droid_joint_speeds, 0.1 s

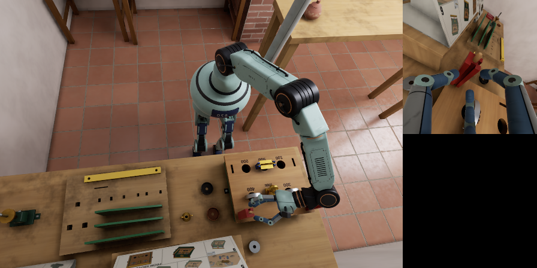R joints -20 54 69 123 -84 42, 590 3 993, 3 -85 -52, -100 -4 0, 46, tips 0 -32 146, 26 15 146, -26 15 146. Torso joints 302. Base. Camera 664 -277 1870, -42 12 -90, 13 99 7

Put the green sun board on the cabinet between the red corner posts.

[-0.03, -0.49, 0.29, -0.03, 0.03, -0.16, 0.76, 0.000, 0.029, -0.012, -0.044, -0.026, -0.021, 0.044, -0.026, -0.021, 0.000, 0.000, 0.000, 0.00]
